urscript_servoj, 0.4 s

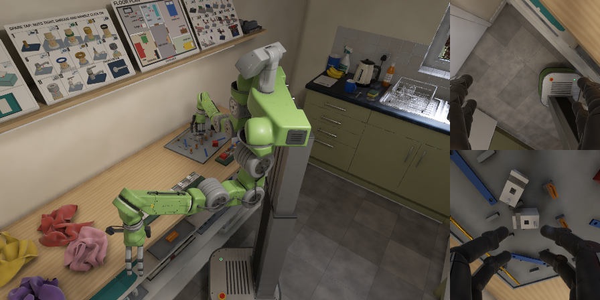R joints 68 20 34 43 150 123 -49, 325 -657 929, 18 11 -98, -51 86 0, 39, tips 18 -27 146, 18 27 147, -18 27 146, -18 -27 147. L joints 29 3 95 19 72 -162 133, 480 420 1147, 0 0 -100, 0 -100 0, 126, tips 18 74 147, 18 -74 147, -18 -74 147, -18 74 147. Torso joints 812. Base. Camera 254 1040 2068, -6 -80 -60, -100 4 5
servoj([1.1847, 0.3576, 0.5977, 0.7438, 2.6161, 2.1402, -0.8614]) # right
rq_move(177) # right
set_thumb([0.018, -0.027, 0.146]) # right
set_index([0.018, 0.027, 0.147]) # right
set_middle([-0.018, 0.027, 0.146]) # right
set_ring([-0.018, -0.027, 0.147]) # right
servoj([0.5120, 0.0493, 1.6659, 0.3357, 1.2569, -2.8205, 2.3159]) # left
rq_move(0) # left
set_thumb([0.018, 0.074, 0.147]) # left
set_index([0.018, -0.074, 0.147]) # left
set_middle([-0.018, -0.074, 0.147]) # left
set_ring([-0.018, 0.074, 0.147]) # left
set_torso([0.812])
set_base([0.000, 0.000, 0.0000])

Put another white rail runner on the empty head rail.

servoj([1.1854, 0.3750, 0.5305, 0.7318, 2.6645, 2.0510, -0.8307]) # right
rq_move(155) # right
set_thumb([0.018, -0.033, 0.146]) # right
set_index([0.018, 0.033, 0.147]) # right
set_middle([-0.018, 0.033, 0.146]) # right
set_ring([-0.018, -0.033, 0.147]) # right
